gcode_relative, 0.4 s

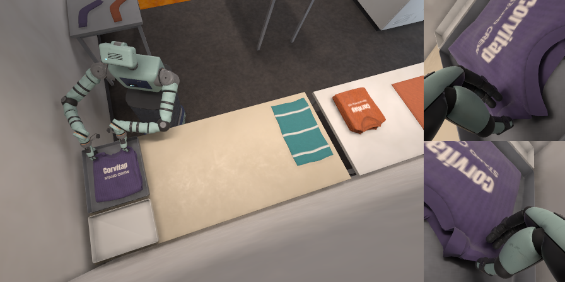R 611 -219 51, -7 -1 -100, 97 21 -7, 24, tips 12 21 105, 18 57 105, 3 58 105. L 523 -30 52, -8 -3 -100, -93 -36 8, 24, tips 13 -21 105, 18 -58 105, 3 -58 105. Base. Camera 891 595 1430, -34 -2 -94, -14 99 3

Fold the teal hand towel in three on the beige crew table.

T1 G91 G1 X3.8 Y4.7 Z26.7 A0.5 B-1.5 C-0.4 S28.0
T1 M100 (thumb) -0.1 -1.3 0.0
T1 M100 (index) 0.0 2.1 0.0
T1 M100 (middle) 0.0 2.3 0.1
T2 G91 G1 X3.9 Y1.8 Z27.3 A0.7 B-1.8 C-0.6 S27.7
T2 M100 (thumb) -0.1 1.3 0.0
T2 M100 (index) 0.0 -0.9 0.0
T2 M100 (middle) 0.0 -1.1 0.1
